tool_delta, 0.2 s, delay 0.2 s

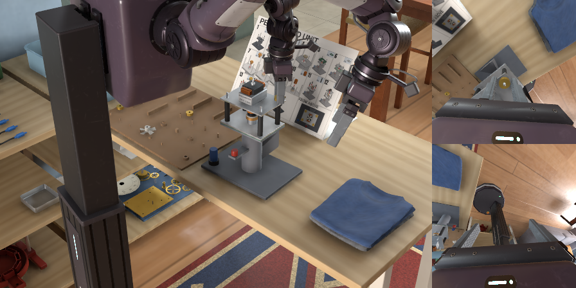R 233 705 1123, -40 92 -5, -24 -16 -96, 110. L 163 891 1593, 0 100 0, 7 0 -100, 32. Base. Camera 1914, -1 55 84, 100 1 0

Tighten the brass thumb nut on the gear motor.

R500500500 L500499501500500493478 B500500500
